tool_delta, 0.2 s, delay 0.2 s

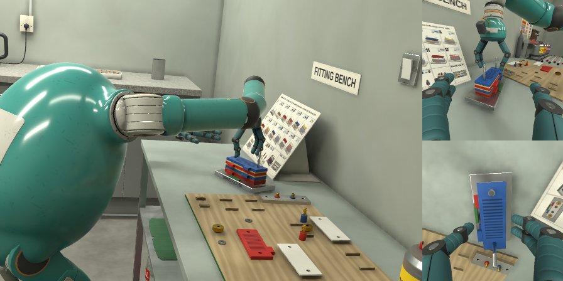R 177 468 1792, 1 100 0, 80 -1 61, 65, tips 0 -42 145, 12 40 146, -12 40 146. L 33 454 1877, 84 9 -54, -54 0 -84, 126, tips 0 75 145, 12 -74 147, -12 -74 147. Base. Camera 583, 3 24 97, 99 -11 0

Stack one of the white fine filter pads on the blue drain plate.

R486493454500499501503t500499500i500501500m500501500 L500500500 B500500500
